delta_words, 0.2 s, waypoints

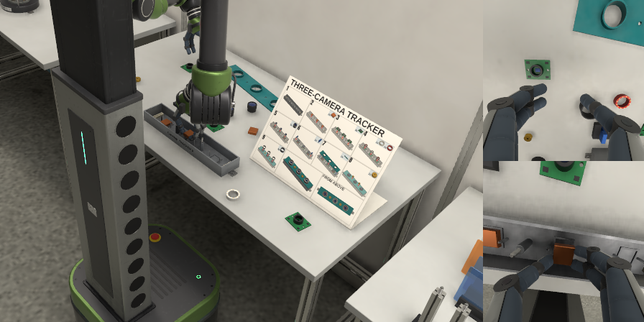R -93 1078 1447, 1 100 -1, 86 -1 -51, 26, tips 0 -23 144, 12 23 146, -12 17 146. L -96 1019 1886, 0 100 0, 65 0 -76, 50, tips 0 34 146, 12 -33 147, -12 -33 147. Base. Camera 1123, 5 63 77, 100 -8 0

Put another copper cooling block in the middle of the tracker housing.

R down 11 cw 1 close 15t500512496i500490497m500489496 L right 0 open 1t500500500i500500500m500500500 B500500500
